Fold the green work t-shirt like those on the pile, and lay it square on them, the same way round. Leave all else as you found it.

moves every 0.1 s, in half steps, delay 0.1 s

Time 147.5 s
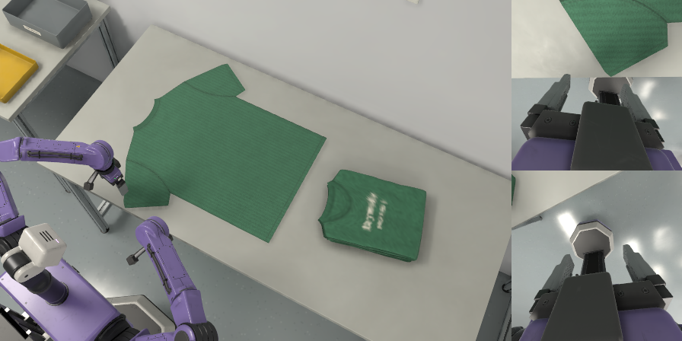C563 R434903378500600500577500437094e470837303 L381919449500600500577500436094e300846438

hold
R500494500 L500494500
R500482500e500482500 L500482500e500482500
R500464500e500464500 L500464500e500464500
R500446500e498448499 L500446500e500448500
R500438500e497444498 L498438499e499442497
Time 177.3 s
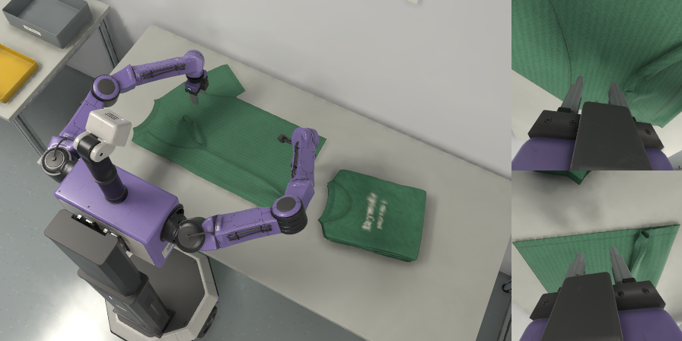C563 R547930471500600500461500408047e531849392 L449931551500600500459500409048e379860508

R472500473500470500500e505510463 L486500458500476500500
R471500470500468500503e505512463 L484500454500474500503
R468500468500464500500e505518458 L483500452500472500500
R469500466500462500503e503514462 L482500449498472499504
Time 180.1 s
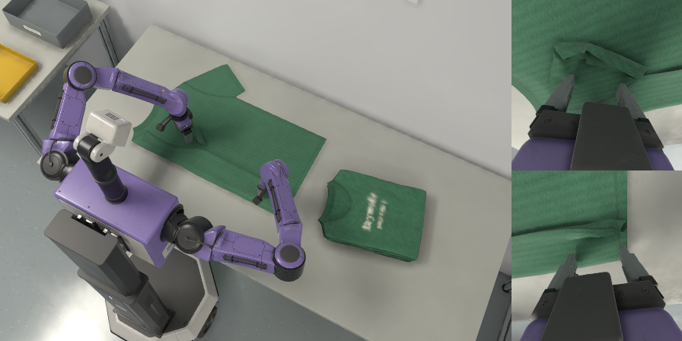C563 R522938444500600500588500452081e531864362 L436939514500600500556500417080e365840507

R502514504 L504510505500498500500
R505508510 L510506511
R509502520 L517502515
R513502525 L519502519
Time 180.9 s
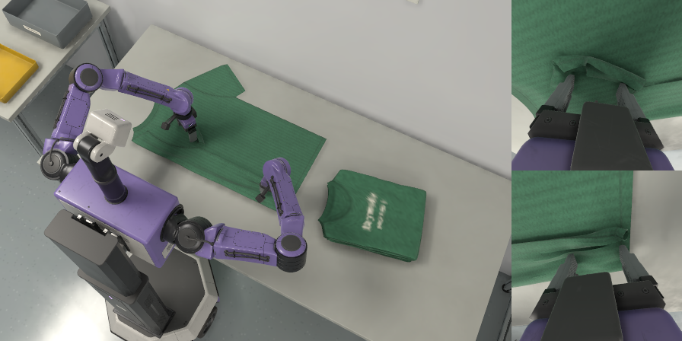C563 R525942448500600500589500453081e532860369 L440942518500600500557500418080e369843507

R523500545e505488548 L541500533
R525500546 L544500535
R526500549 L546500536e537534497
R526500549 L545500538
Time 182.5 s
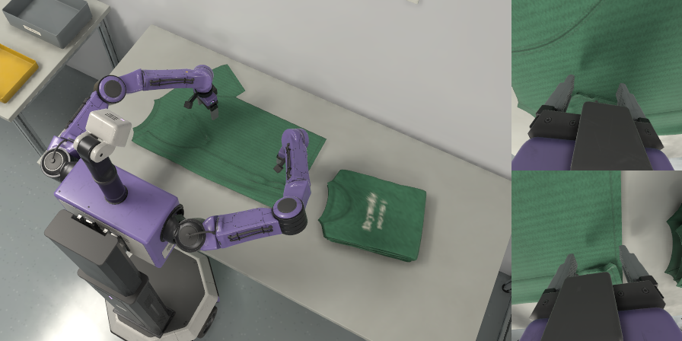C563 R540934473500600500589500454081e532852394 L459935539503600503563500422080e385854504

L499484509501496498500
R503492502
hold
hold
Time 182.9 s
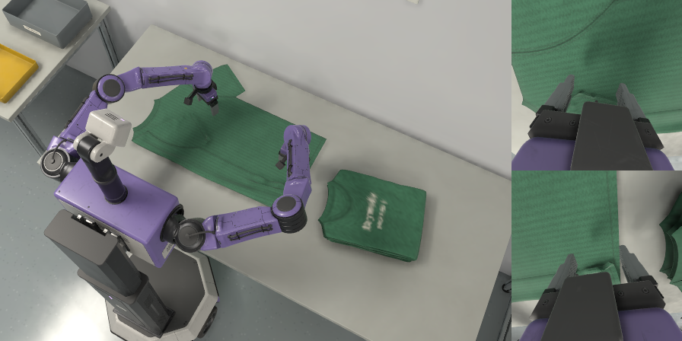C563 R541931474500600500589500454081e531851394 L459931541504600503565500424080e385852504

hold
B501500500
B510500500
B524500500
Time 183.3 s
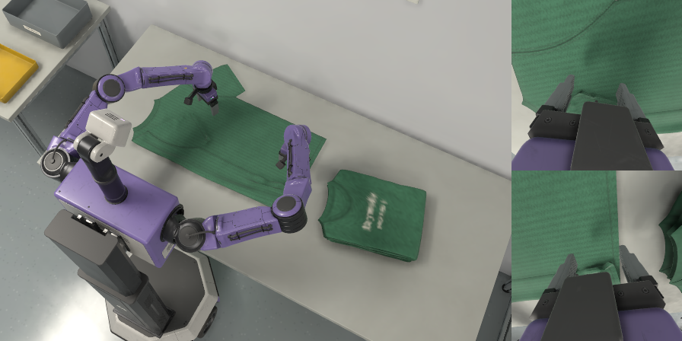C563 R542930474500600500589500454081e531851394 L459931542504600504565500424080e385852504

B537500500
B541500500
B534500500
B518500499
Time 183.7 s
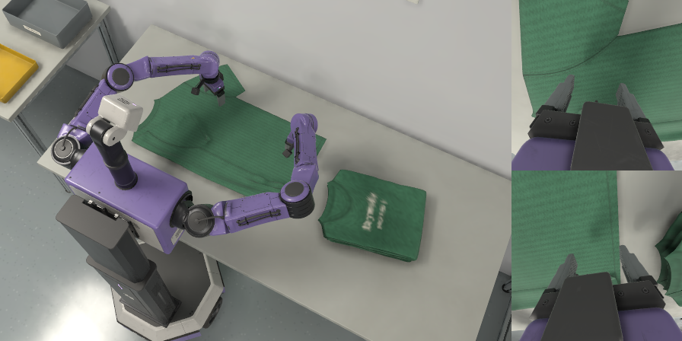C563 R549931488500600500589500454081e537851405 L466932555504600503565500424080e391852515

hold
hold
hold
R499500502
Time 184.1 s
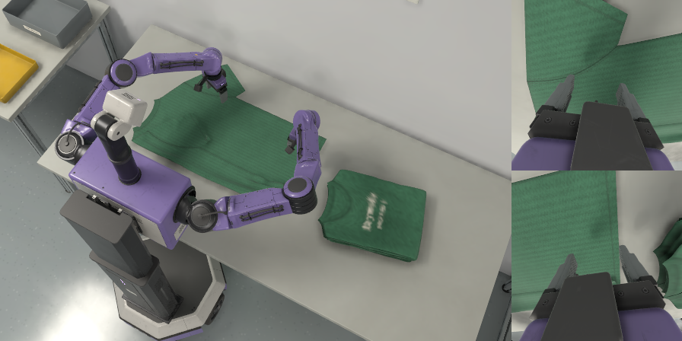C563 R549930488500600501588500453081e539851409 L467931556504600504565500424080e393852519

hold
hold
hold
hold
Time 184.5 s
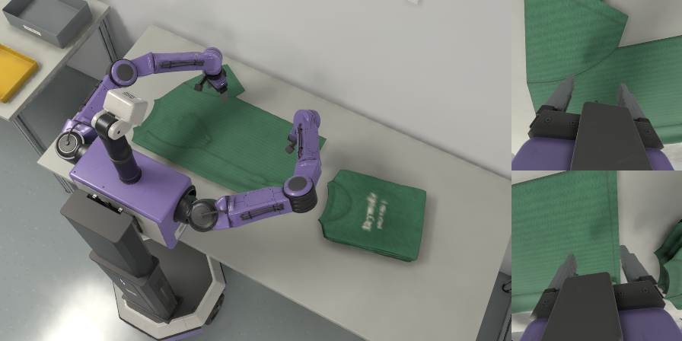C563 R550931490500600500589500453081e539851409 L468932557504600503565500424080e393852519

hold
hold
hold
hold
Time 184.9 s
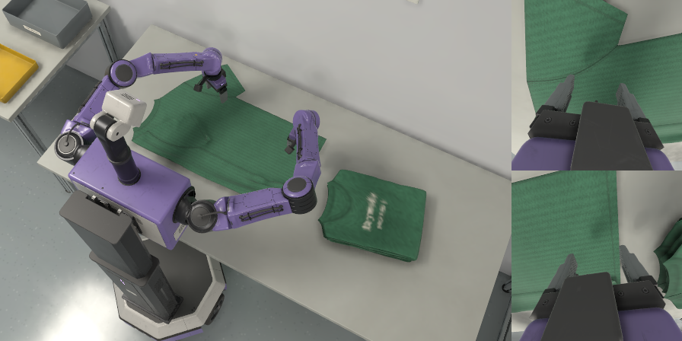C563 R550931489500600500588500453081e539851409 L468932556504600503565500424080e393852519

R504500505 L500500507504498498500
R510502511503500499494 L503502518506496494495
R516506520 L506504532511492490500
R520508524504500498489 L507506542515490488495
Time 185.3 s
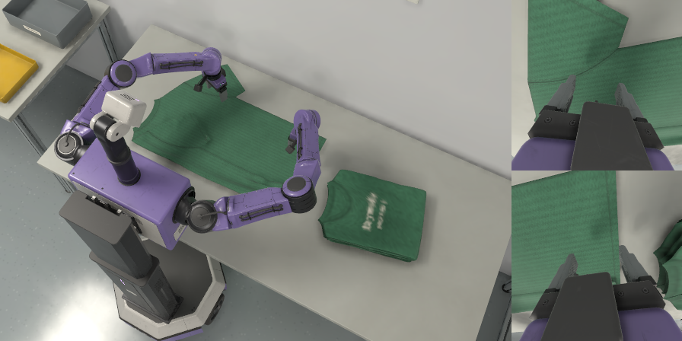C563 R550931490500600501588500453074e539851410 L468932558506600506566500425075e393852519

R524508529504500498500 L510506549518486486500
R529508532505500496493 L508506555520486484494
R533510537507500497500 L510506563523484482500
R537510539507500497493 L511508566524482480493
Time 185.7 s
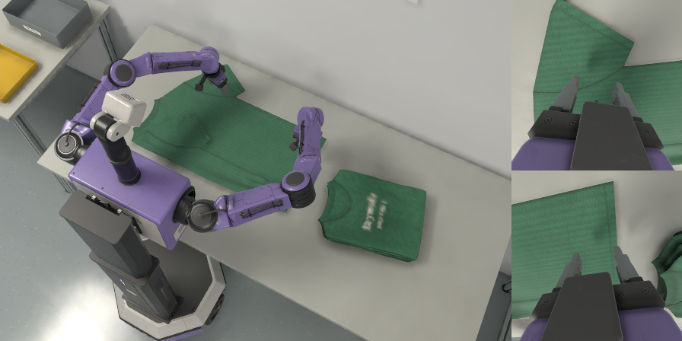C563 R555932495502600503588500453061e539852414 L469933566513598516572502430064e392852519

R536512541507500497500 L512508571527482479500
R537512542508500495493 L512508571525482478494e501512503
R537512542 L512506571527482479500e503516502
R537512542508500495494 L510506570524482480495e508516498
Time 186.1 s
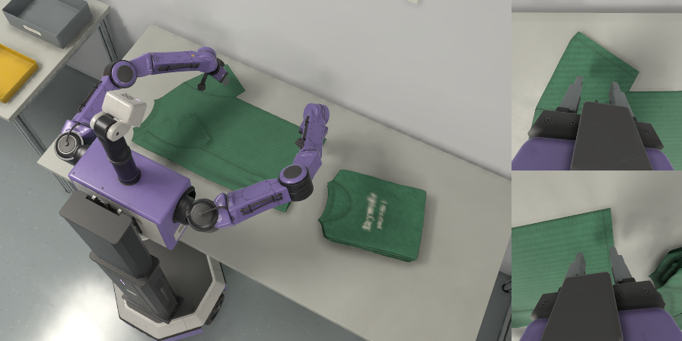C563 R561934502503600507588500453047e537854421 L471934578521592532579503439051e392853520

R534510540 L510506567524482480500e512514496
R533510537507500497496 L510506563523484482496e516516493
R530508535505500496500 L508504555522484483500e515518495
R526508530505500496497 L507504549520486484500e518518495
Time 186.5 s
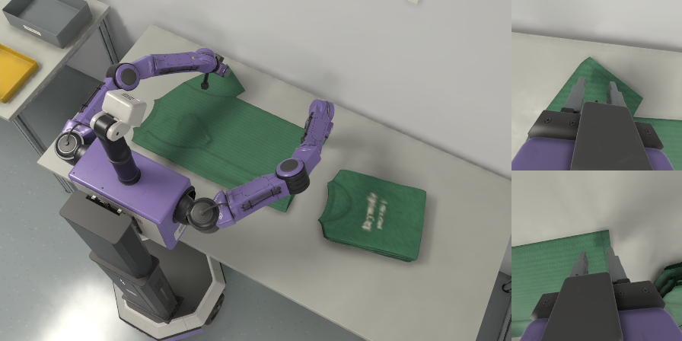C563 R567936509504599509589500454037e535857428 L473935589527584547585502447042e394856519

R522506525505500496500 L504504543516488486500
R517506518 L504502535514492490500
R511504512
L501500510504498498497
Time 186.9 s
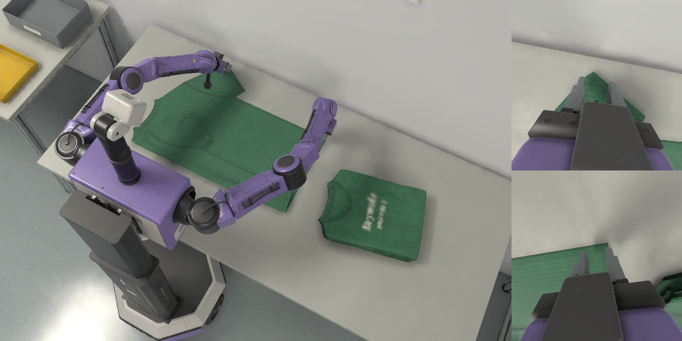C563 R570938513506599512589500454034e533861433 L474936596530577556588500453042e397859518

hold
hold
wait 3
R500504500 L500504500
R500508500 L500510500
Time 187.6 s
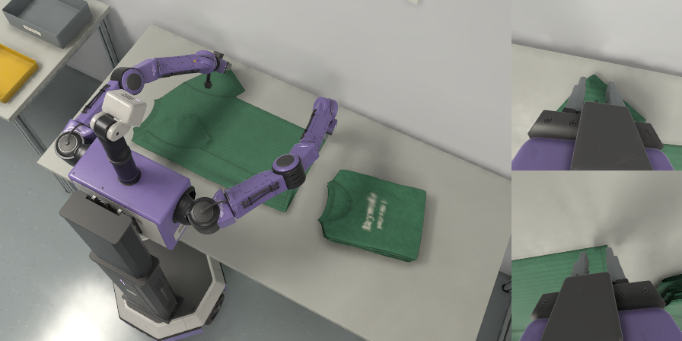C563 R571938514506599512589500454034e533861434 L474936597530577557589500454039e397860518

R500516500 L500516500
R500520500 L500520500
R500524500 L500524500
R500522500 L500524500
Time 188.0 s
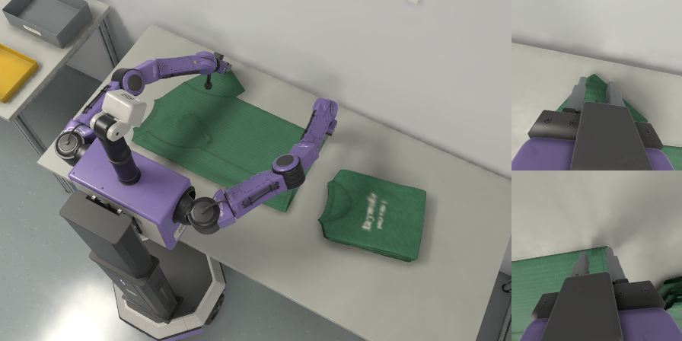C563 R571940514506599512589500454034e532862434 L474938597530577557589500454039e398862518

R500520500 L500520500
R501516498 L500516500
hold
hold
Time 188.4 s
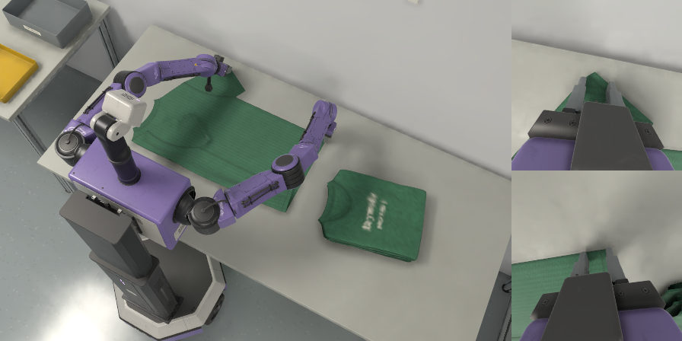C563 R571943514506599512589500454034e532864435 L474942597530577557589500454039e398864518

hold
R500502500 L499502502
R499504502 L501504503
L501506503
R497506501 L501506503
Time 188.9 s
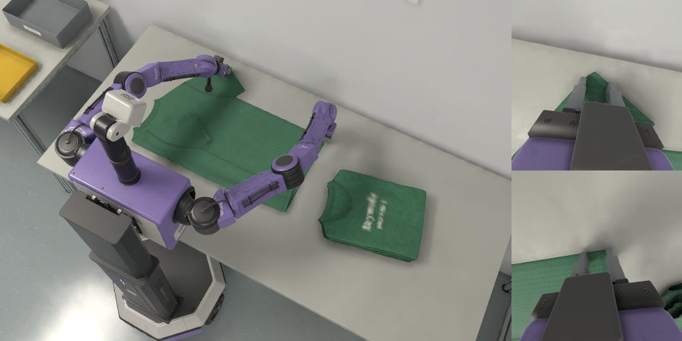C563 R571944514506599512589500454034e532864435 L474942597530577557589500453039e399865518

hold
hold
L502506501
hold
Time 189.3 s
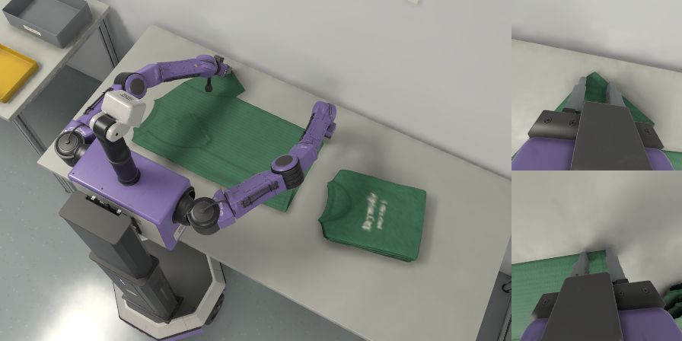C563 R571944514507599512589500454034e532864435 L474942598530577557589500454039e399866517

hold
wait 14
R498504503500500500495 L502506501500500500495
R495504504500500500490 L502506501500500500490
R494504506
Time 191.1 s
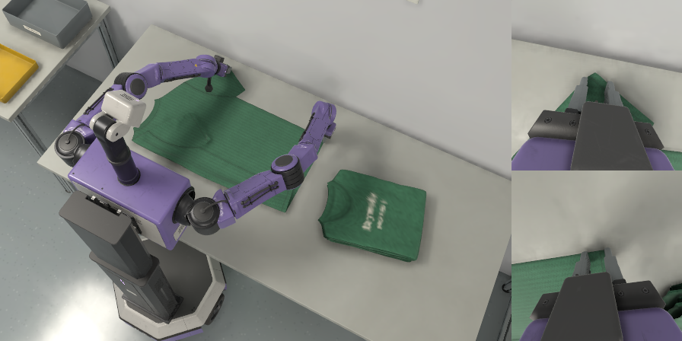C563 R570944514507599512589500454024e532864435 L474942598530576557589500454029e399866517

R492506505502500501495 L499506502500500500493
hold
R493504503500500500495 L499506502500500500495
R495506504
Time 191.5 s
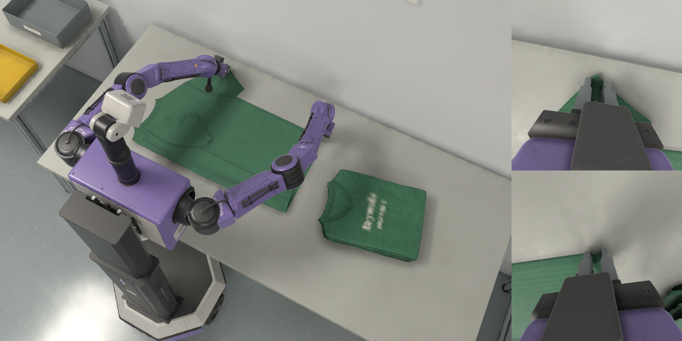C563 R569944514507599513589500454014e532864435 L474942598530576557589500453017e399866517

R494506506499500502495 L500506500499500502494
R494506506
R492506505499500502497 L500506500499500502496
R492504505500500500500e503508495
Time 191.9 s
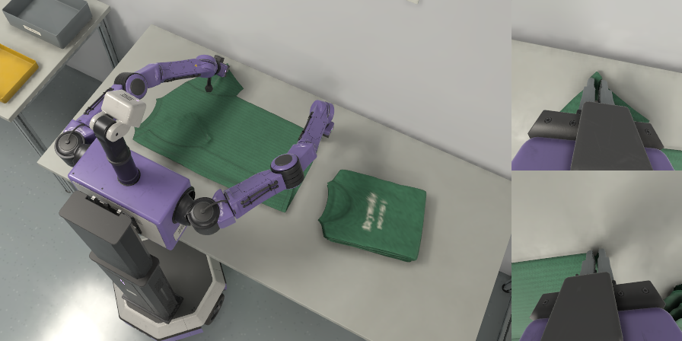C563 R569944515506599512589500454005e532864436 L474942598530576557588500453005e399866517

R493504503e503506495 L500506500500500500495
R495506504
R496506502
hold
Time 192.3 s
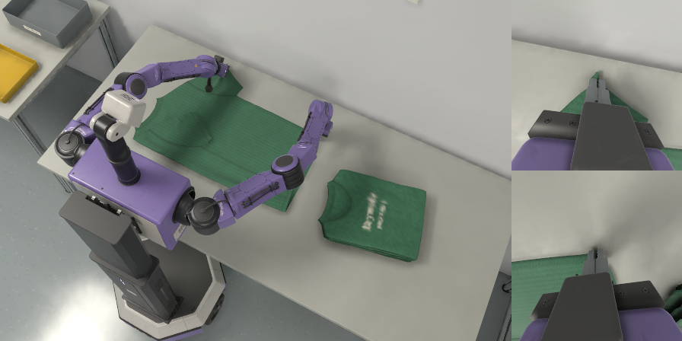C563 R568944515507599512589500454005e532864435 L474942598530576557588500453003e399866517

hold
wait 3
R500504500 L497492493
L494476487
L490464482
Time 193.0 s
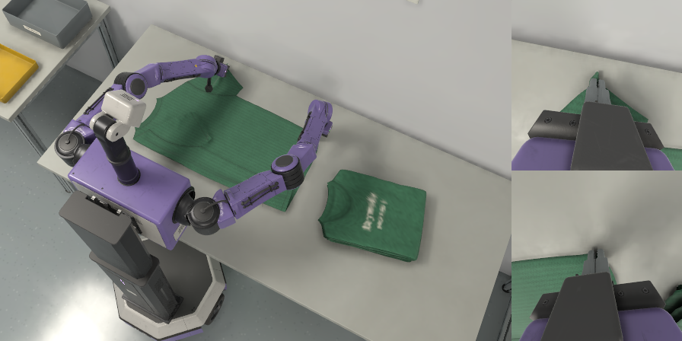C563 R567944515507599512589500454005e532864435 L474942597530576557588500453003e399865517

L488458478
L485460474500498500500
L485462472e484434492
L482462468501500498500e485432490
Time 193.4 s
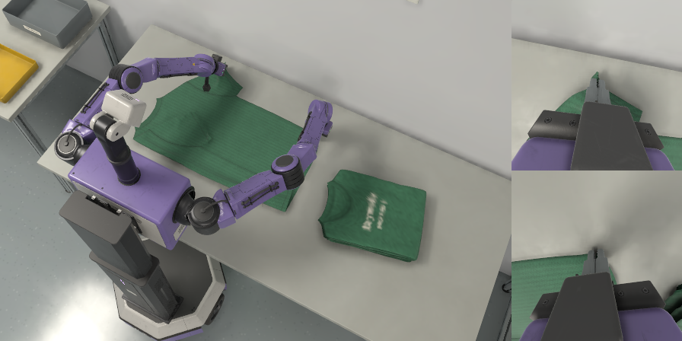C563 R567944515507599512589500454005e532864435 L472936594530576558589500453003e397854517

L482458465e484432488
L481454462503500499500e486428482
L479452461
R499498497 L477450457
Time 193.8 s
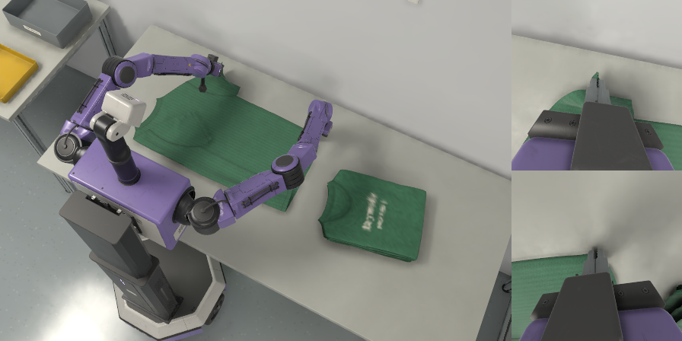C563 R567944515507599512589500454005e532864435 L469929588531575558588500453003e394842515

R497490493503500499500 L475450456503500499500
R495480490507500497500 L475448454
R493470484510500495500 L474446451503500499500
R489464479513500494500 L474442448
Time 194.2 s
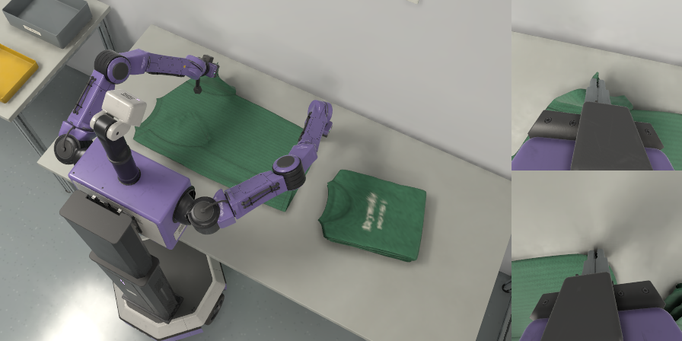C563 R567943514507599513589500454005e533862433 L465920581531574560589500454003e392830510

R485462474514500492500 L473442445503500499500e475434456
R483462471514500492500 L471440444e470436453
R482460468517500492500 L471440444504500498500e467440451
R483458463520500491500 L471440444e465442450
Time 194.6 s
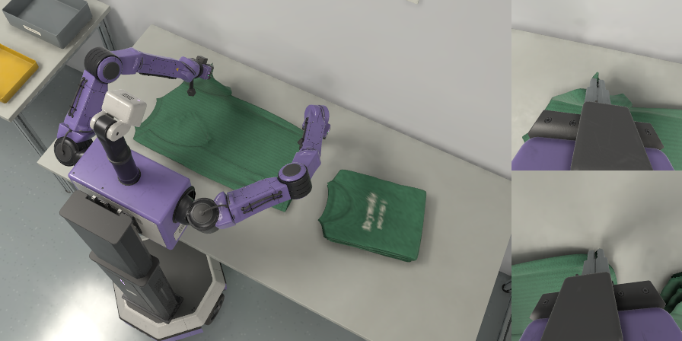C563 R565937511512597521589500454005e537856422 L461911572532573561589500453003e388818502

R481456462522500490500 L471444441e465446450
R479456458524500489500 L471452441503500499500e469452448
R477456457525500487500 L469464440e472458447
R477462455525500487500 L468480442503500499500e480464450
